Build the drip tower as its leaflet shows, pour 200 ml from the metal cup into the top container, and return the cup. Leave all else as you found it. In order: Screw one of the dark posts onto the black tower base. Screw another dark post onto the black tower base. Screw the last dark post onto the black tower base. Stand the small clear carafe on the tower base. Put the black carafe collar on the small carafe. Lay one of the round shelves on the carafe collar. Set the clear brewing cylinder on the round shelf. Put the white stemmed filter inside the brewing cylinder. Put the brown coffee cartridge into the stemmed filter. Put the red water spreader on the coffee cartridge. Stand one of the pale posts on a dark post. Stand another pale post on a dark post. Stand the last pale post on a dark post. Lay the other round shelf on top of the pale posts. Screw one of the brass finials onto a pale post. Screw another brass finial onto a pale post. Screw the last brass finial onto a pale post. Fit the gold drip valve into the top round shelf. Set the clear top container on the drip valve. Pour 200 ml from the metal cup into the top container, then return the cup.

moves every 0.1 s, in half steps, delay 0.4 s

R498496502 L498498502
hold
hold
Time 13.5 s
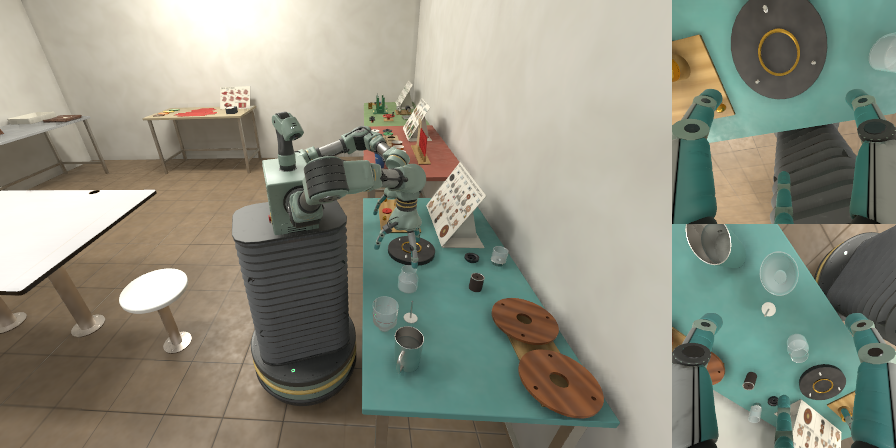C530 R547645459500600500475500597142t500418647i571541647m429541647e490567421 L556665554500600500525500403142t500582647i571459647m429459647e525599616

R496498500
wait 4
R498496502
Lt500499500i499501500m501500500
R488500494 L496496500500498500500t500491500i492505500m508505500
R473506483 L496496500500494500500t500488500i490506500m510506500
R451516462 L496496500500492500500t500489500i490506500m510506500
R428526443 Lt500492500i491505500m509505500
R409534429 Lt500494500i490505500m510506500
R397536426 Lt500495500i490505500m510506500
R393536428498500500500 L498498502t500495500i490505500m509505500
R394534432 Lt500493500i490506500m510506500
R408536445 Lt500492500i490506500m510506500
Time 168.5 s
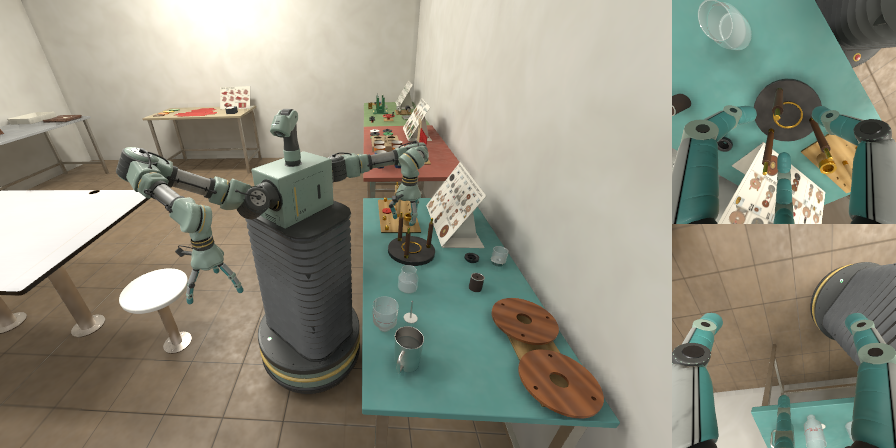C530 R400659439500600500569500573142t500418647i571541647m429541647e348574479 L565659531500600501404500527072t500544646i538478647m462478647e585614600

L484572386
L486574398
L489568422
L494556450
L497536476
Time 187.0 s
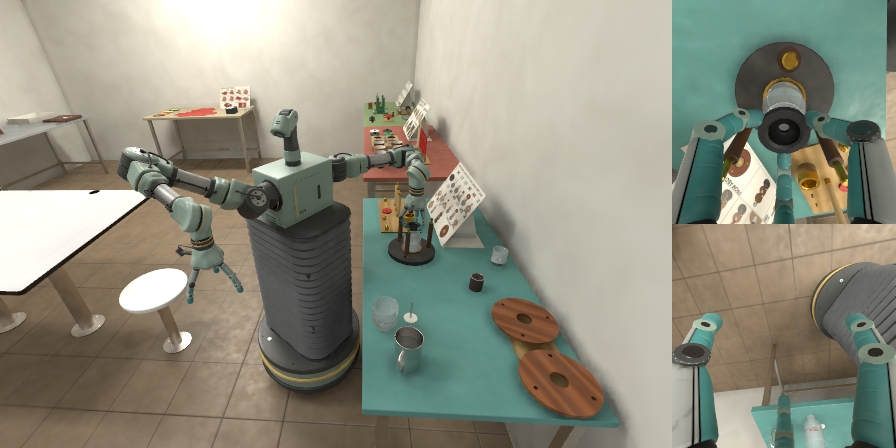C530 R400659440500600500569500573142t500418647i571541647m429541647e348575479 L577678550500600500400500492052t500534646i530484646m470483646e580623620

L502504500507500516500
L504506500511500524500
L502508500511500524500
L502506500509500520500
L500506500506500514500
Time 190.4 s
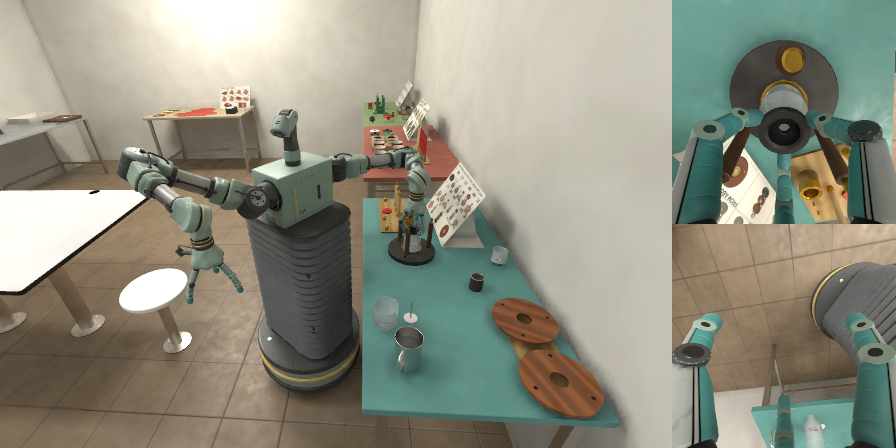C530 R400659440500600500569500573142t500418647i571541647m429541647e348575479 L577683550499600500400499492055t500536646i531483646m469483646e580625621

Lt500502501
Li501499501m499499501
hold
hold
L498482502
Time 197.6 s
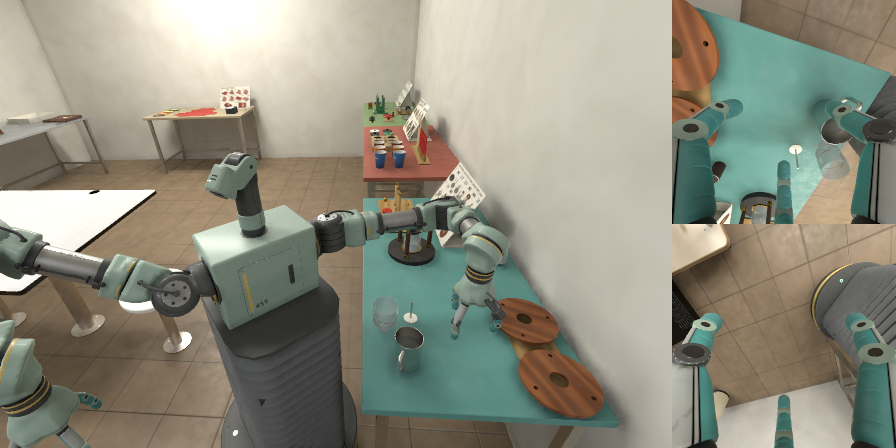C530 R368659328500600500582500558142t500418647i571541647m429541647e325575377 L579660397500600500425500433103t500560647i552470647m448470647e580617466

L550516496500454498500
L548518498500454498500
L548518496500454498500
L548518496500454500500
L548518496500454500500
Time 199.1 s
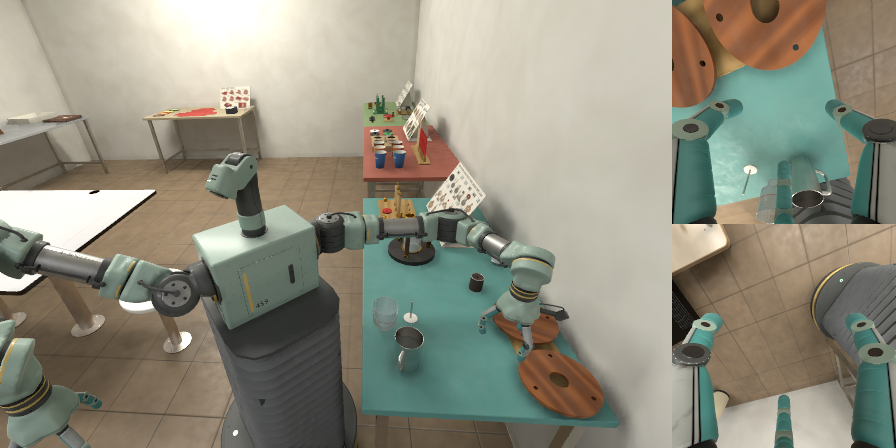C530 R368659328500600500582500557142t500418647i571541647m429541647e325575377 L606673395500600500508500400103t500560647i552470647m448470647e581624459

L538532499500454498500
L538534497500454500500
L536534497500454498500
L534536497500452500500
L532538497500452498500
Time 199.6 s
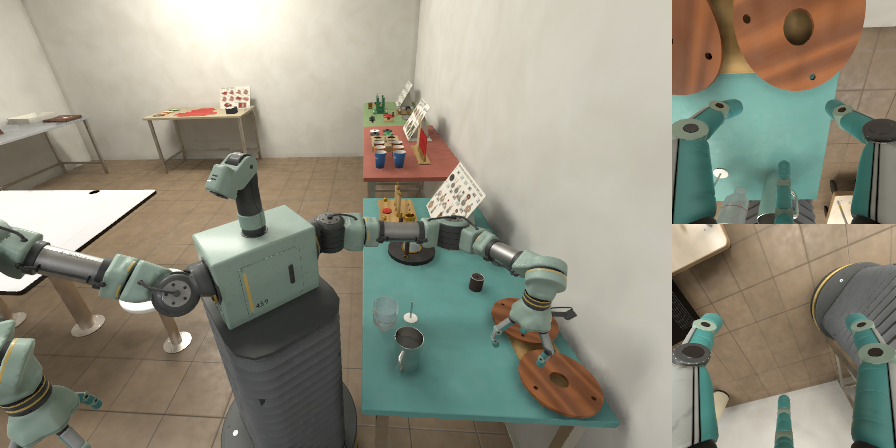C530 R368659328500600500582500557142t500418647i571541647m429541647e325575377 L616680394500600500543500410103t500560647i552470647m448470647e581628455

L530540499500454500500
L526542499500456498500
L520540499500458500500
L514540500500460498500
L508532500500468500500
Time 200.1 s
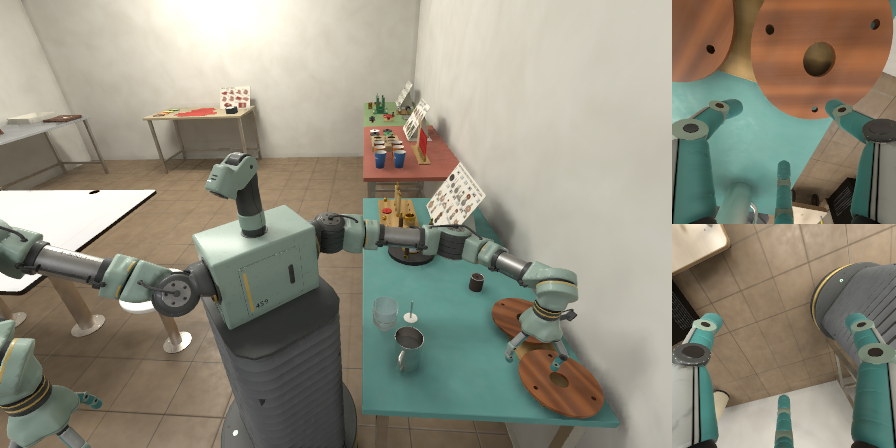C530 R368659328500600500582500557142t500418647i571541647m429541647e325575377 L623687393500600500569500428103t500560647i552470647m448470647e580632449

L504524502500476498500
L500512500500486500500
hold
hold
L498498502
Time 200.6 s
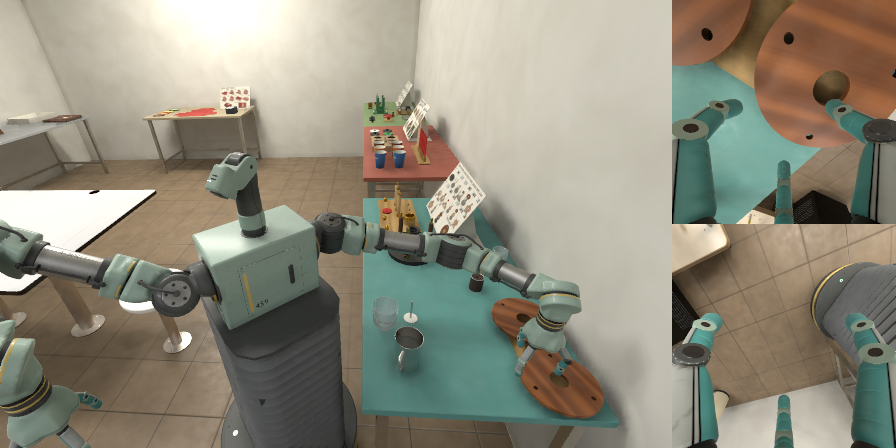C530 R368659328500600500582500558142t500418647i571541647m429541647e325575377 L628697392500600500588500453103t500560647i552470647m448470647e579637444

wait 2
L500510504
L500522504
L498530504
L498532502
L498528502
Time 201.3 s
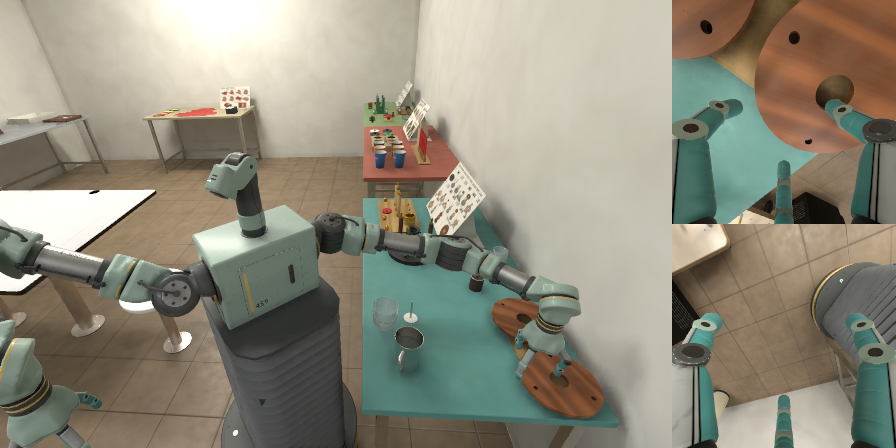C530 R368659328500600500582500557142t500418647i571541647m429541647e325575377 L628698392500600500590500457103t500560647i552470647m448470647e579638443

L498524502
hold
hold
hold
hold
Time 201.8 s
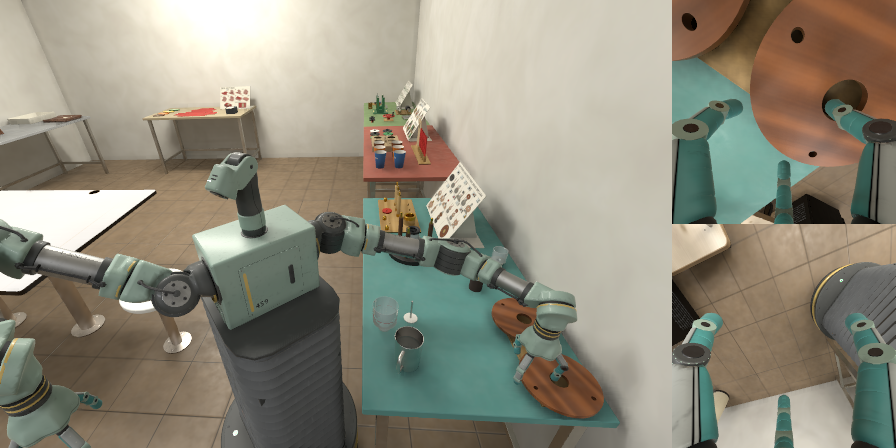C530 R368659328500600500582500557142t500418647i571541647m429541647e325575377 L628705393500600500590500457103t500560647i552470647m448470647e579641443

Lt500490500i493504500m506504500
Lt500486500i490505500m510506500
Li490505500
Lt500504500i500500499m500500499
Lt500499499i493505499m508505499
Lt500487498i480512496m521512496
L500498502t500475495i468519491m532519491
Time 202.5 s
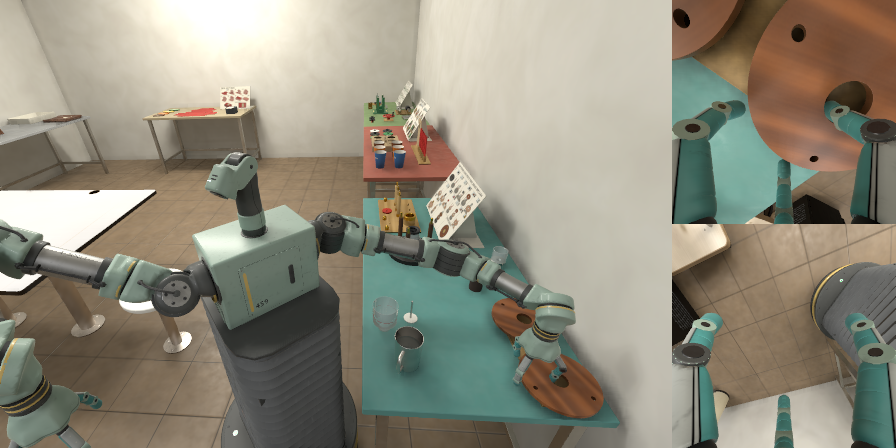C530 R368659328500600500582500557142t500418647i571541647m429541647e325575377 L628706393500600500590500457092t500553647i547473647m453473647e578642443

Li471517492m529517492
Lt500475496i475517493m526517493
Lt500476496m525518493
Li476518493m525519493
hold
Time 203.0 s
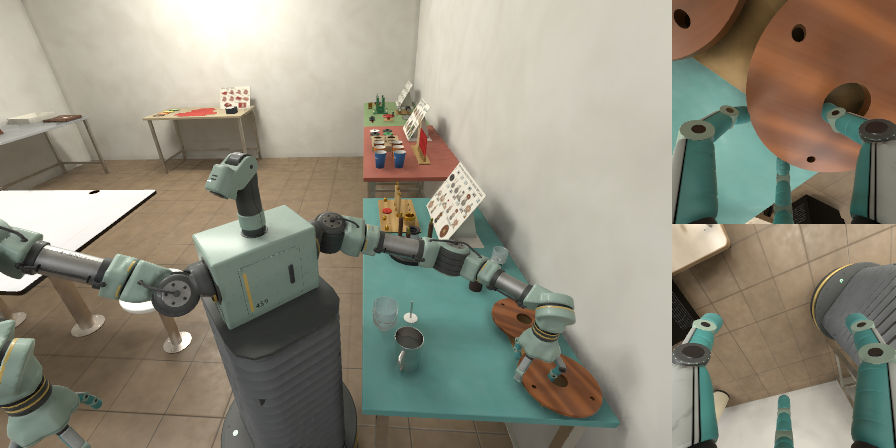C530 R368659328500600500582500557142t500418647i571541647m429541647e325575377 L628706393500600500590500457080t500552646i539475646m460475646e578642443

hold
L498482500
L498464504i476519493m524520493
L493450522498506498500
L490444546498510498500
L481440577498516498500e509480596
L477436599500522500500i477519493
L472436615500524500500m523520493
L470436621500526500500
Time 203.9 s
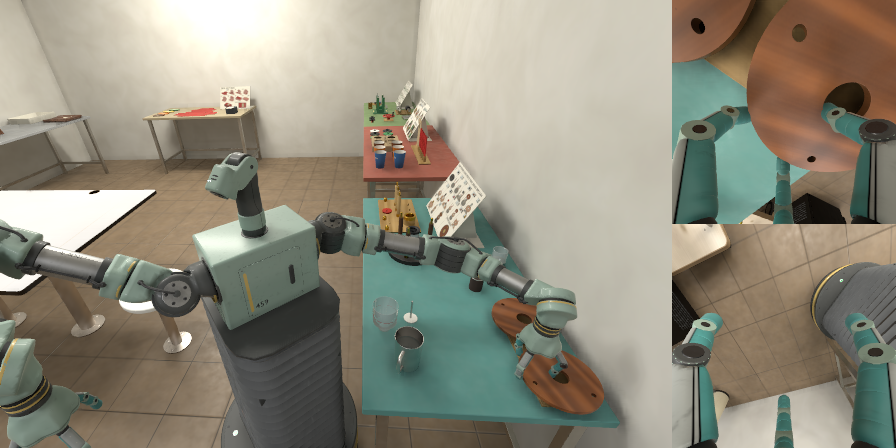C530 R368659328500600500582500557142t500418647i571541647m429541647e325575377 L627702393500600500590500456080t500552647i539476646m460476646e579640444

L468438621500526500500i478520493
L468438621500526500500
L466438621500526500500
L466438621500526500500
L464438621500526500500i478519493m522520493
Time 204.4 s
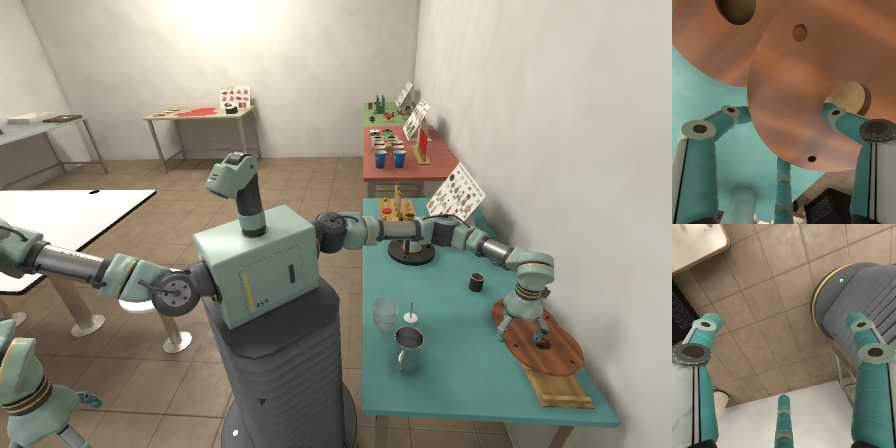C530 R368659328500600500582500558142t500418647i571541647m429541647e325575377 L622689415501600500581499442080t500553647i539477646m460477646e579634468

L462436619500526502500
L460436619500526502500
L458434618500526500500
L456434616500526500500
L454434614500526500500
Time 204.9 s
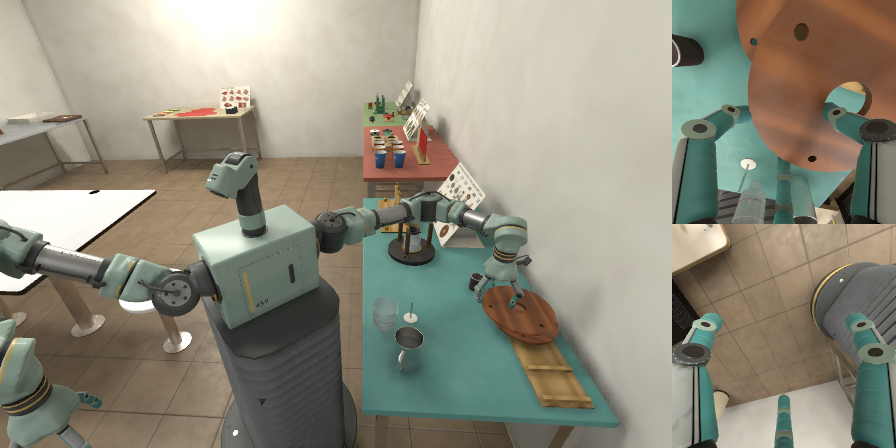C530 R368659328500600500582500557142t500418647i571541647m429541647e325575377 L616677441501600500569500427080t500553647i539478646m460477646e572625493

L452438616500526500500i480519494m521520493
L450444618500526500500e419464579
L450452622500524500500e415468575
L452462624500524500500e408470571
L454472628500526500500e410472563
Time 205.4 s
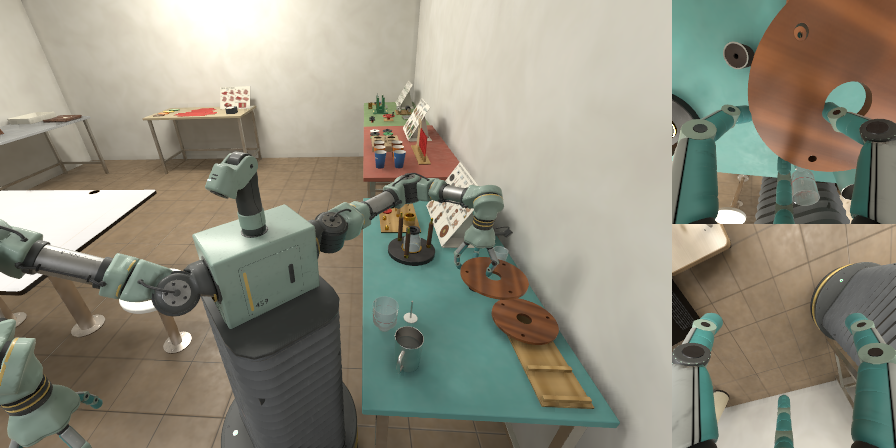C530 R368659328500600500582500557142t500418647i571541647m429541647e325575377 L607664465500600500553500416080t500553647i539478646m460477646e560617512

L457482632500526500500
L461488633500526500500
L465494633500526500500i481519494m520521493
L467498633500526500500e423482535
L469502633500526500500e431488528
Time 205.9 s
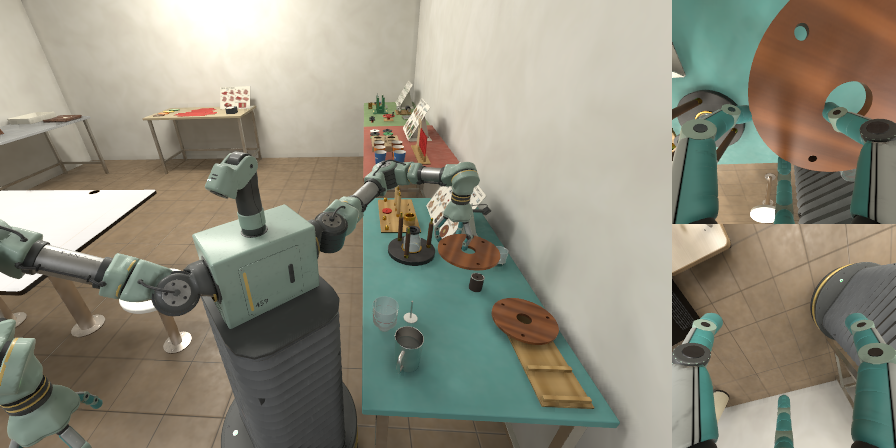C530 R368659328500600500582500557142t500418647i571541647m429541647e325575377 L597656491500600500537500407080t500554647i539478646m460478646e542610528

L469504635500526500500e437492524
L471506635500526500500
L473508635500526500500
L473510633500526500500
L473514633500526500500e474498507
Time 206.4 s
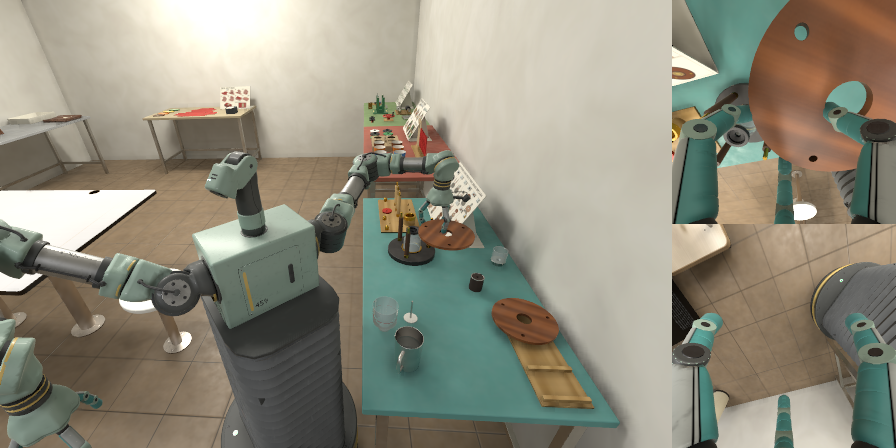C530 R368659328500600500582500558142t500418647i571541647m429541647e325575377 L590656519500600500519500402081t500554647i539478646m460478646e524605537

L475516631500526498500t500474496i482519494m519520493e484508507
L477520629500524498500e496512504
L478524619500524500500e504514500
L481526595500520500500
L486526567502516500500
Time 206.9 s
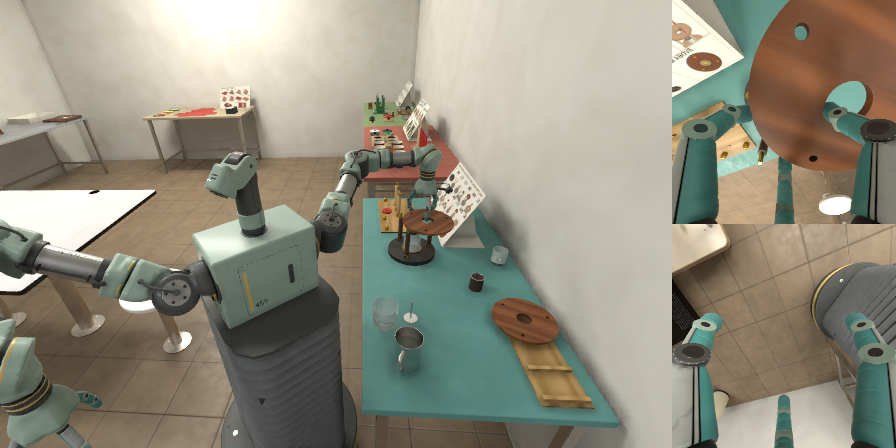C530 R368659328500600500582500557142t500418647i571541647m429541647e325575377 L585658544500600500502500400081t500554647i539478646m460478646e515603539

L493518536i483519494m518520493
hold
hold
hold
hold
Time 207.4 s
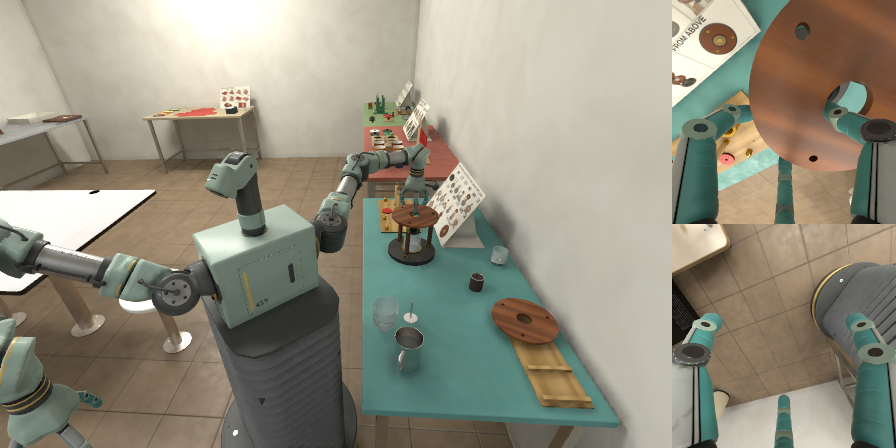C530 R368659328500600500582500557142t500418647i571541647m429541647e325575377 L580665568500600500485500401081t500554647i539479646m460479646e516606540

hold
Li484518495m517521494
L498494496498500500500
hold
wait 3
L500498498
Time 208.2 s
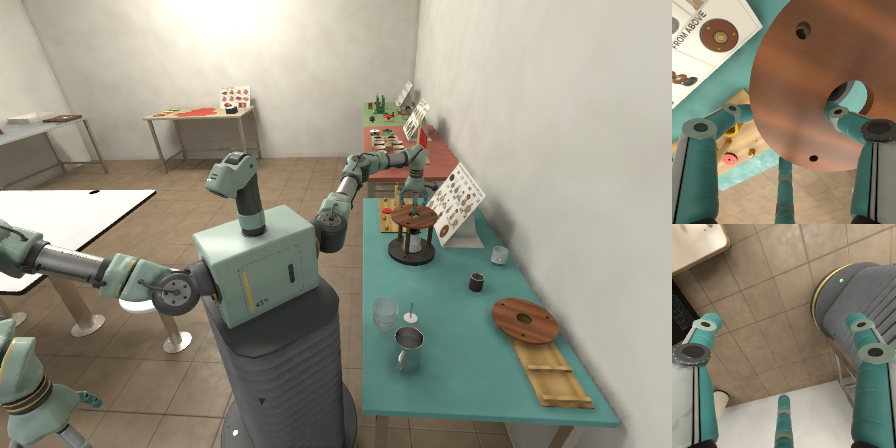C530 R368659328500600500582500558142t500418647i571541647m429541647e325575377 L580665569501600501484501401081t500555647i540480646m460479646e516607540

L500504498498498500500
L500508498496496500500
L498510498i485519495m516521494
L498508498496496500500
L498506498
L498506498
L500506498
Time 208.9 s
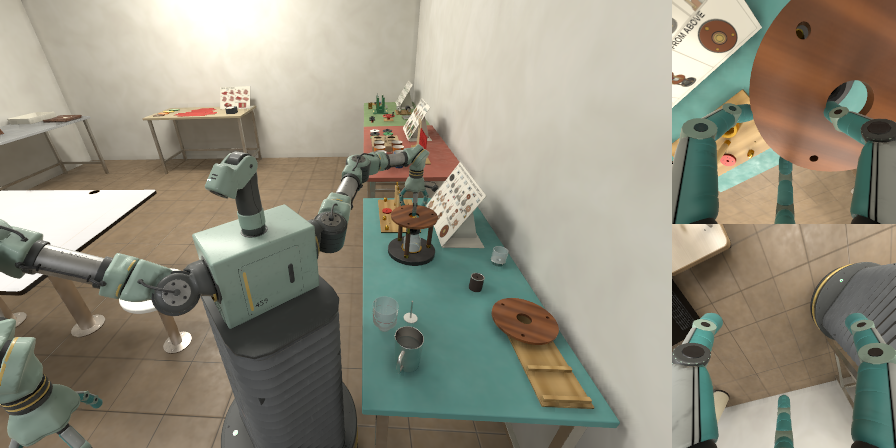C530 R368659328500600500582500557142t500418647i571541647m429541647e325575377 L580666569501600500485500401081t500555647i540480646m460479646e516607540

L500506498
L500506498
L500510498
L500512498
L498512498i486519495
